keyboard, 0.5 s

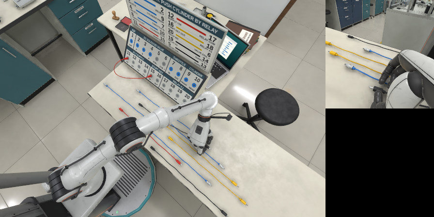R 213 881 98, 37 89 -27, -59 0 -81, 8, tips 24 46 154, 25 88 157, 9 61 105, -14 57 94, -30 55 84. Base. Camera 892, -4 93 36, 100 5 0

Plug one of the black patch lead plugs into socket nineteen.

> f2 x2 thumb 1 3 -1 index 1 -4 -2 middle 0 0 -1 ring 0 1 -2 little 0 0 -1
